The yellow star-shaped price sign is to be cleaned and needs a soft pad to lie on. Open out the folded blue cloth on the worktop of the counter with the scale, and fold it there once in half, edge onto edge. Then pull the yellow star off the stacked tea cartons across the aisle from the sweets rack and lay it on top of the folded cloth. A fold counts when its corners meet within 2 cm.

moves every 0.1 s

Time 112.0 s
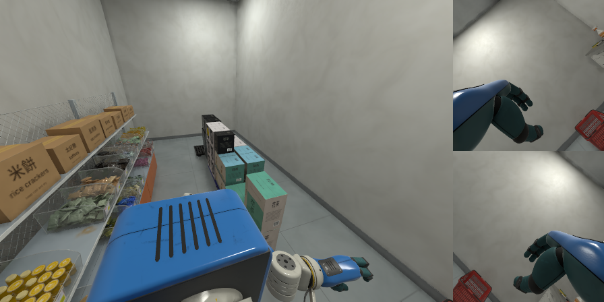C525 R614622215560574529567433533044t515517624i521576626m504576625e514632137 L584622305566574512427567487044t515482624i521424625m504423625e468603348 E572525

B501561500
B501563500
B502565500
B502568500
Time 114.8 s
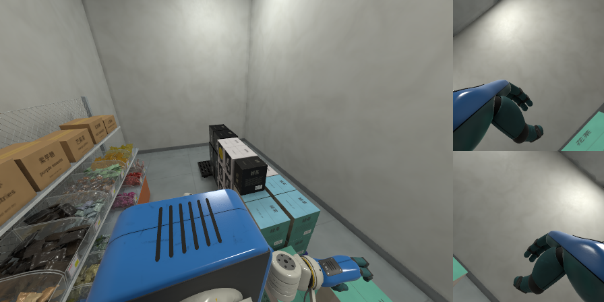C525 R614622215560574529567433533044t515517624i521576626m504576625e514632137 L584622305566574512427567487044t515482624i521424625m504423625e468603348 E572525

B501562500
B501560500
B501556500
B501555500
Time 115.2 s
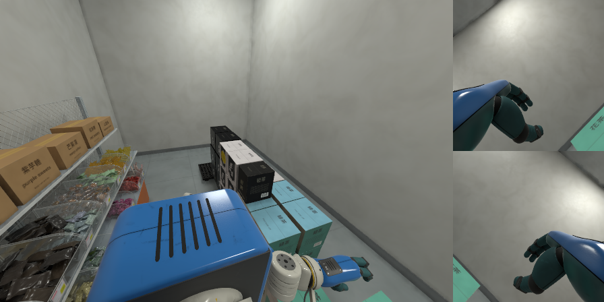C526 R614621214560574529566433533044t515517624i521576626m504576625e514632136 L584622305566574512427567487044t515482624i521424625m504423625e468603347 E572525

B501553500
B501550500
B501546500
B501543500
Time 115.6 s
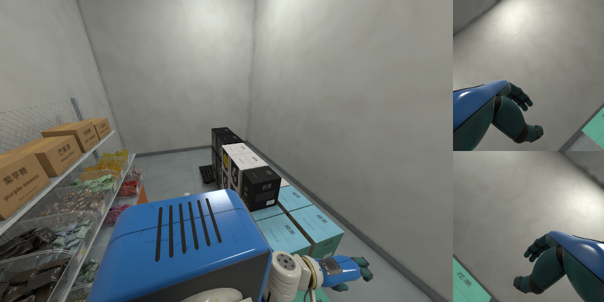C526 R614621214560574529566433533044t515517624i521576626m504576625e514632136 L584622305566574512427567487044t515482624i521424625m504423625e468603347 E572525

B501541500
B501538500
B501535500
B501532500
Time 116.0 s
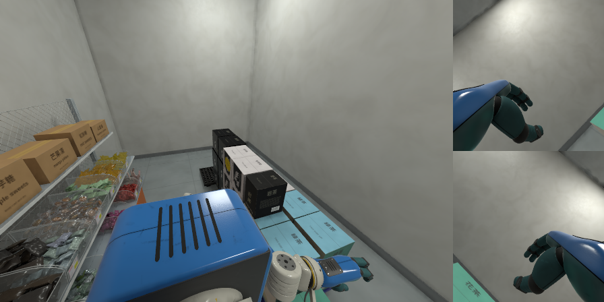C525 R614622214560574529566433533044t515517624i521576626m504576625e514632136 L584622305566574512427567487044t515482624i521424625m504423625e468603347 E572525

B500528500
B500525500
B500521500
B501518500
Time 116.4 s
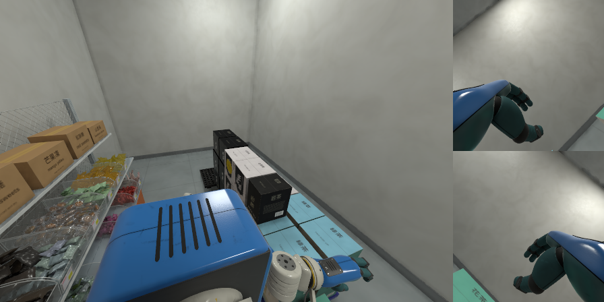C526 R614621214560574529566433533044t515517624i521576626m504576625e514632136 L584622305566574512427567487044t515482624i521424625m504423625e469603347 E572525

B501514500
B500511500
B500508500
hold
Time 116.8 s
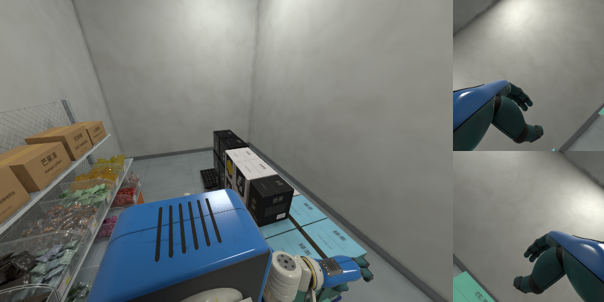C525 R614622214560574529567433533044t515517624i521576626m504576625e514632136 L584622305566574512427567487044t515482624i521424625m504423625e468603347 E572525

hold
hold
hold
hold
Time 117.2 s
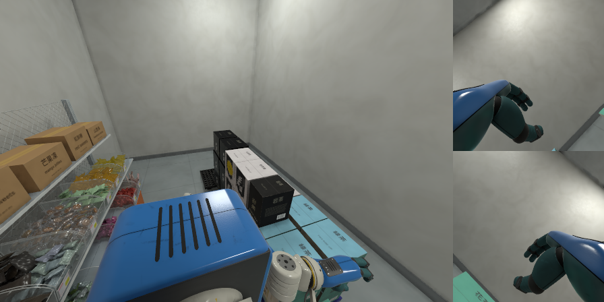C525 R614622214560574529567433533044t515517624i521576626m504576625e514632137 L584622305566574512427567487044t515482624i521424625m504423625e468603348 E572525

hold
hold
B500501500
B500503500
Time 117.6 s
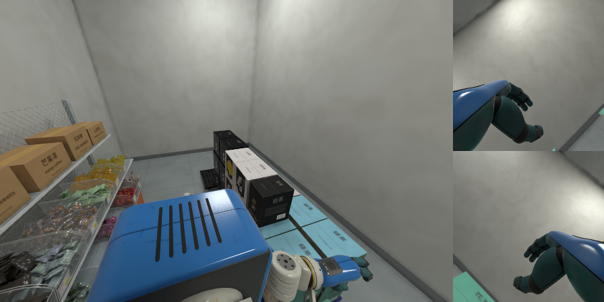C525 R614622215560574529566433533044t515517624i521576626m504576625e514632137 L584622305566574512427567487044t515482624i521424625m504423625e468603348 E572525

B500507500
B500511500
B500515500
B500518500
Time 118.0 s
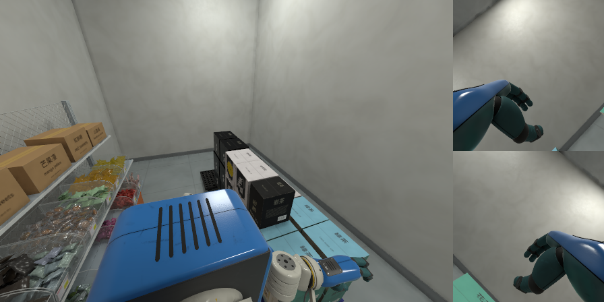C525 R614622215560574530567433533044t515517624i521576626m504576625e514632138 L584621306566574512427567487044t515482624i521424625m504423625e468603349 E572525

B500522500
B500525500
B500529500
B500532500
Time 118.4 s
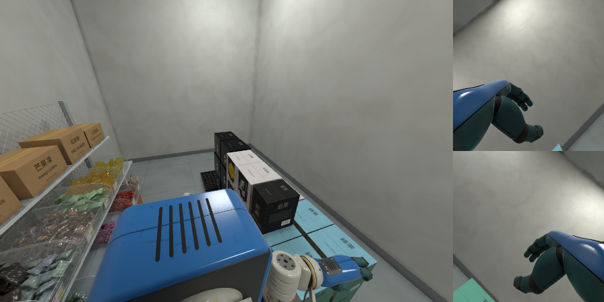C525 R614622215560574530567433533044t515517624i521576626m504576625e514632138 L584622306566574512427567487044t515482624i521424625m504423625e468603349 E572525

B500536499
B500539499
B500543500
B500545500
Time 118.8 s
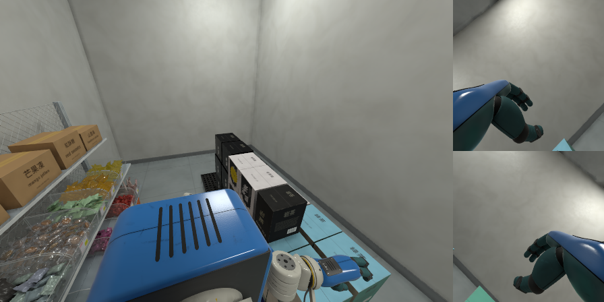C525 R614622215560574530567433533044t515517624i521576626m504576625e514632138 L584622306566574512427567487044t515482624i521424625m504423625e468603349 E572525

B500549500
B500551500
B500554500
B500556500
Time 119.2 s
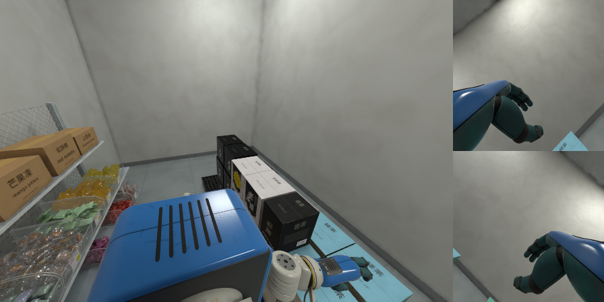C525 R614622215560574529567433533044t515517624i521576626m504576625e514632138 L584622305566574512427567487044t515482624i521424625m504423625e468603349 E572525

B500559499
B500562499
B500563500
B500565500
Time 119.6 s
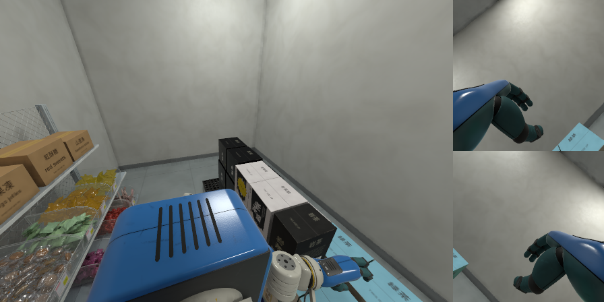C525 R614622215560574530567433533044t515517624i521576626m504576625e514632138 L584622305566574512427567487044t515482624i521424625m504423625e468603349 E572525

B500567500
B500570499
B500571499
B500572500
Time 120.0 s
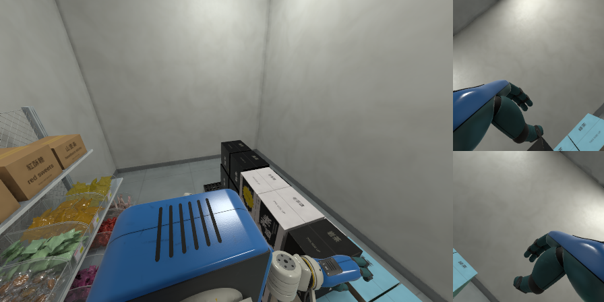C525 R614622215560574529567433533044t515517624i521576626m504576625e514632137 L584622305566574512427567487044t515482624i521424625m504423625e468603348 E572525

B500574500
B500574500
R499499500 B500575500
B500576499
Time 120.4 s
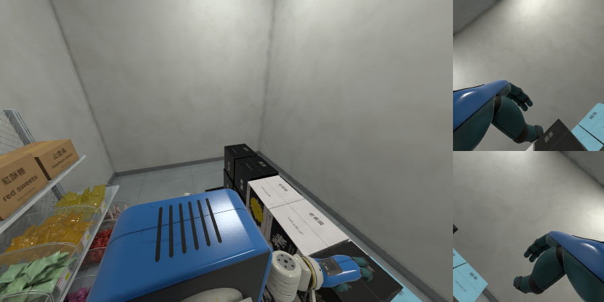C525 R614622215560574529566433533044t515517624i521576626m504576625e514632137 L584622305566574512427567487044t515482624i521424625m504423625e468603348 E572525

B500576499
B500577500
B500577500
B500578499
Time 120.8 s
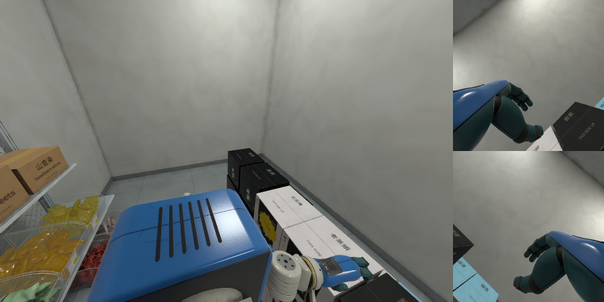C525 R614622215560574529566433533044t515517624i521576626m504576625e514632137 L584622305566574512427567487044t515482624i521424625m504423625e468603348 E572525

B500577499
B500575500
B500575500
B500575500
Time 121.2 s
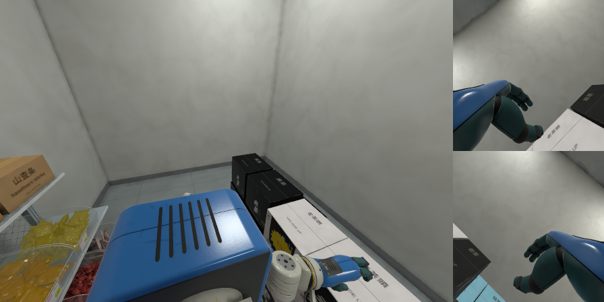C525 R614622214560574529566433533044t515517624i521576626m504576625e514632137 L584622305566574512427567487044t515482624i521424625m504423625e468603348 E572525

B500574500
B500572499
B500571499
B500569500
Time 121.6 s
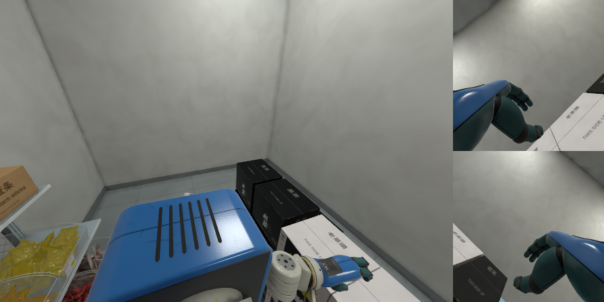C525 R614622214560574529566433533044t515517624i521576626m504576625e514632136 L584622305566574512427567487044t515482624i521424625m504423625e468603347 E572525

B500568500
B500567500
B500564500
B500563499
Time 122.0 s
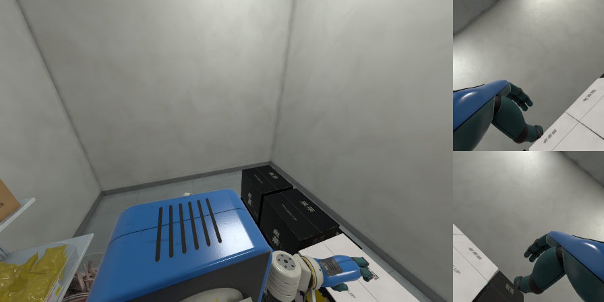C525 R614622214560574529566433533044t515517624i521576626m504576625e514632137 L584622305566574512427567487044t515482624i521424625m504423625e468603348 E572525

B500560499
L500498497 B500559500
B500555500
B500552500
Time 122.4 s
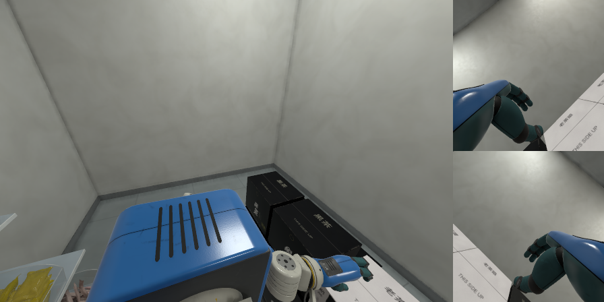C525 R614622214560574529566433533044t515517624i521576626m504576625e514632136 L584622305566574512427567487044t515482624i521424625m504423625e468603347 E572525

B500549500
B501547500
B501544499
B500540499
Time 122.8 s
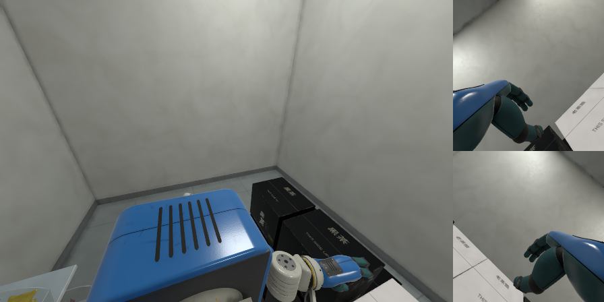C525 R614622214560574529566433533044t515517624i521576626m504576625e514632136 L584622305566574512427567487044t515482624i521424625m504423625e469603347 E572525

B499537500
B500534500
B500530500
B500527500
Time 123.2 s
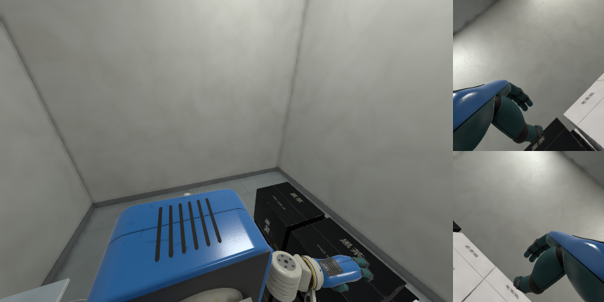C526 R614622214560574529566433533044t515517624i521576626m504576625e514632136 L585622305566574512427567487044t515482624i521424625m504423625e469603347 E572525

B500524500
B500520500
B500516500
B500513500
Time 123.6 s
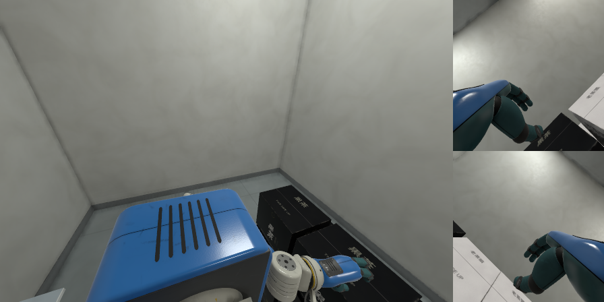C526 R614622214560574529566433533044t515517624i521576626m504576625e514632136 L585622305566574512427567487044t515482624i521424625m504423625e469603347 E572525

B500510500
B500506500
hold
hold
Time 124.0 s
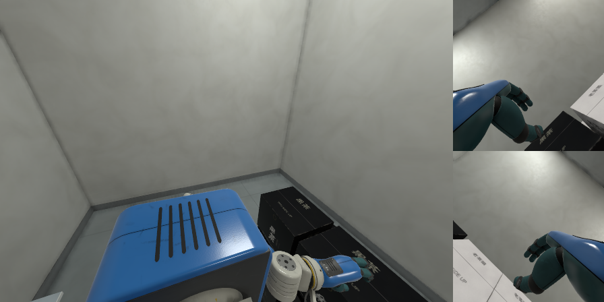C526 R614622214560574529566433533044t515517624i521576626m504576625e514632136 L585622305566574512427567487044t515482624i521424625m504423625e469603347 E572525

hold
hold
hold
hold
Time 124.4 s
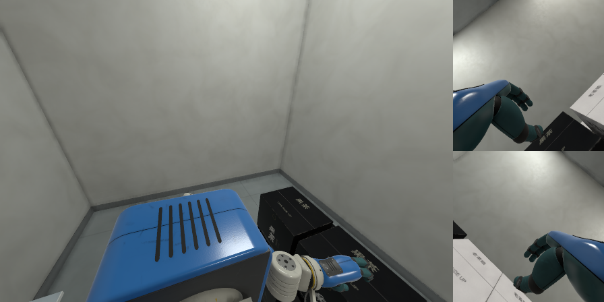C525 R614622215560574529567433533044t515517624i521576626m504576625e514632137 L584621305566574512427567487044t515482624i521424625m504423625e468603348 E572525

E497501
E481507
E455518
E422530
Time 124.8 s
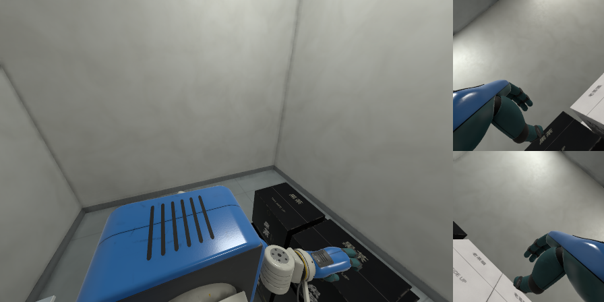C527 R615621223558574533564433538044t515517624i521576626m504576625e520631138 L579621311565574516428567482044t515482624i521424625m504423625e460603345 E568527

E392542
E367552
E352558
E346560
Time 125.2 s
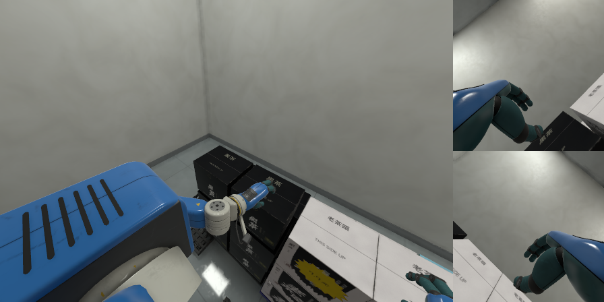C539 R602617281534574558537433564044t515517624i521576626m504576625e562627161 L527616340548574547447567449044t515482624i521424625m504423625e407598311 E538538

E351558
E366552
E390543
E422530
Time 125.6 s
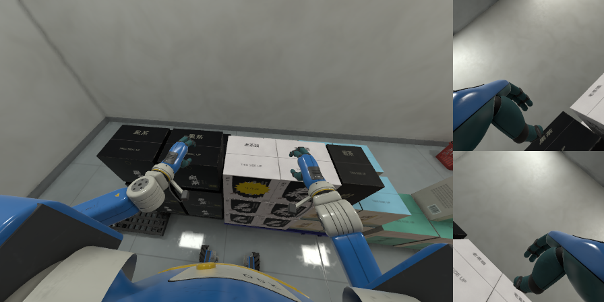C552 R554612332495574567494433574044t515517624i521576626m504576625e589622210 L459612338514574566485567427044t515482624i521424625m504423625e376593247 E504552

hold
hold
hold
hold
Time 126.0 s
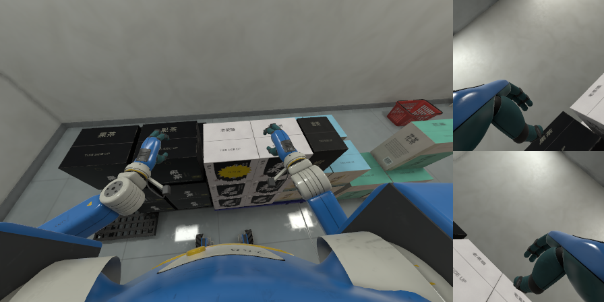C555 R539611340485574565483433572044t515517624i521576626m504576625e591621225 L444611332504574567496567426044t515482624i521424625m504423625e375592229 E495555

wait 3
Ri500501500
Rt500495501i499506501m500493497
Rt500486501i497516501m500478484
Rt500477500i495522500m501469465
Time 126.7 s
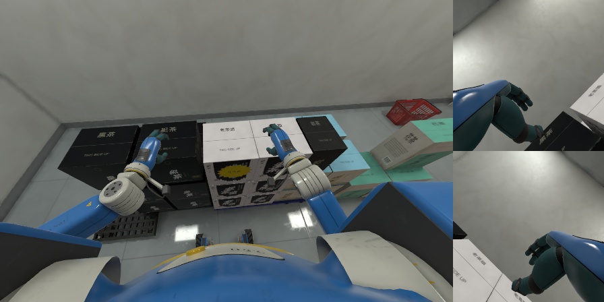C555 R538611340485574565483433572050t515508625i519588627m504560615e591621225 L443611332503574567496567426044t515482624i521424625m504423625e375592228 E495555

Rt500476498i495521497m502477458
Ri497513497m502490468
Rm501498487
Rm500500494
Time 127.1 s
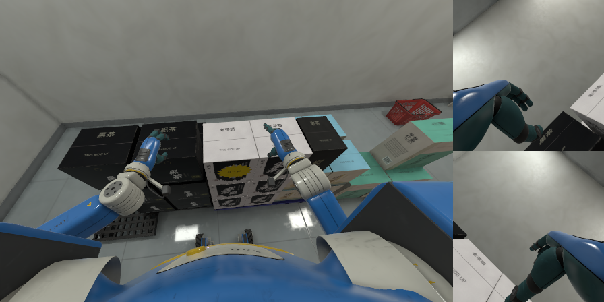C555 R538611340485574565483433572070t515488623i516604624m506543577e591621225 L443611332503574567496567426044t515482624i521424625m504423625e375592228 E495555

Ri500502499m500500497
Re505498502
Re519491508
Re532484514
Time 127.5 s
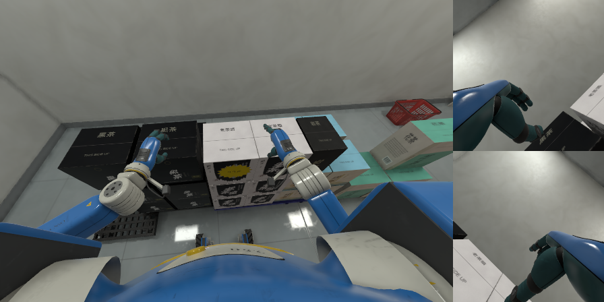C555 R538611340485574565483433572069t515488623i516602625m506543574e595619226 L443611332503574567496567426044t515482624i521424625m504423625e375592228 E495555

Re536480518
Re535478520
Re534475522
Re532473524
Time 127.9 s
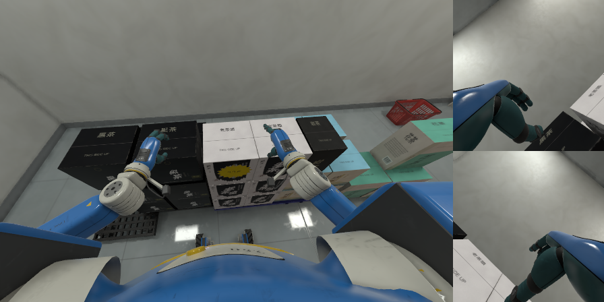C555 R538611340485574565483433572069t515488623i516602625m506543574e609610235 L443611332503574567496567426044t515482624i521424625m504423625e375592228 E495555

Re530471526
Re528469528
R499502497501500500500t500511501i500489500e517479518 L504497502499501500500
R496507494504500501500e500500498 L511494507496502501500
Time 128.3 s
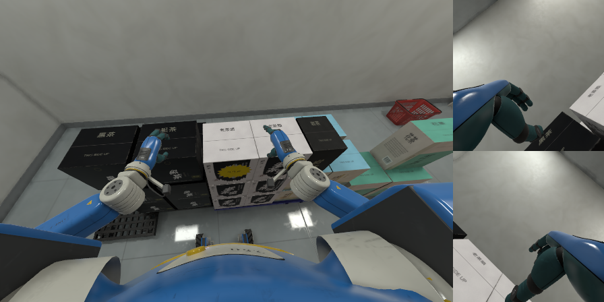C555 R538612339485573567483432571060t515494624i516595626m506543574e620599244 L444610333504575566495566425044t515482624i521424625m504423625e375592229 E495555

R492514491508501502500t500513500i500490498e483521476 L520491515493504502500
R488522487512502502500t500510495i500490487e470531461 L530487522490507503500
R485528484515503502500t500512489i500488483e463531456 L537484528487508504500
R483531484516503502500t500512484i500491486e462527461 L540483529486509504500
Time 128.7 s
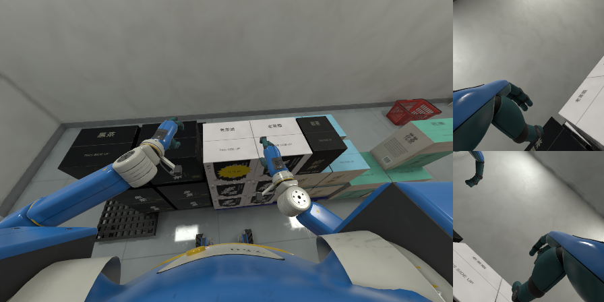C555 R533622335486560579488420558036t516510617i516579611m506543574e609610231 L458606343506585553485553417044t515482624i521423625m504423625e378592253 E495555

R482532485516502502500t500505491i500497493e469520477 L541484530486509504500
R482534487517502502500t500505492i500499498e477516496 L542484531485509504500
R482534491518502503500t500503499i501498500m500500499 L543486531485509504500
R481534495517501503500t500502497i500499500m500501500 L542488530486509504500
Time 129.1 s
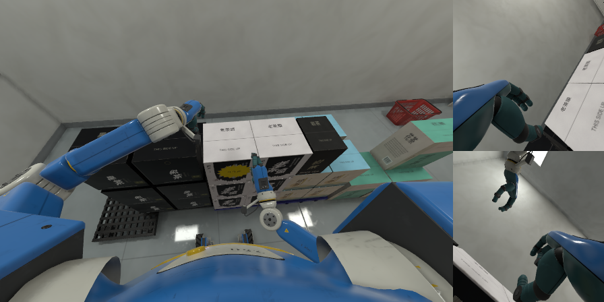C555 R525636330487538592493407537028t516517608i516576608m506544574e598617227 L476601356506594532471533410044t515482624i521423625m504423625e390586281 E495555

R481535496517501503500t500502499i500496499m500500499 L541490530486509504500
R481535497517502503500t500500499i499501500m500500501 L540492530486509503500
R480535498517502502500t500500499i500501500 L540493529487509503500
R481535499516503502500 L539494529487508503500
